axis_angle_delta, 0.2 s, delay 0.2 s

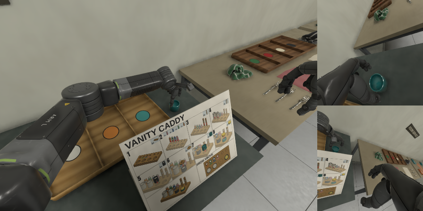R 447 -253 337, 0 0 -100, 99 15 0, 66, tips 15 7 124, 23 87 126, 6 87 125, -10 40 66, -22 39 59. L 661 80 75, 0 0 -100, -98 20 0, 79, tips 15 0 124, 24 -93 125, 7 -94 125, -10 -40 66, -21 -39 59. Base. Head 14 43. Camera 89 19 596, 68 18 -71, 25 -97 -1

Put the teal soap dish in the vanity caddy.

right position: 0.0 0.0 0.0; rotation: -0.77 0.64 -0.02 0.1; thumb: 0.0 0.0 0.0; index: 0.0 0.0 0.0; middle: 0.0 0.0 0.0; ring: 0.0 0.0 0.0; little: 0.0 0.0 -0.1
left position: -0.2 -0.1 -2.9; gripper: 7.9; thumb: 0.0 0.1 0.0; index: 0.0 -0.1 0.0; middle: 0.0 0.0 0.0; ring: 0.0 0.0 0.0; little: 0.0 0.0 0.0
base: 0.0 0.0 0.0
head: -0.2 0.0
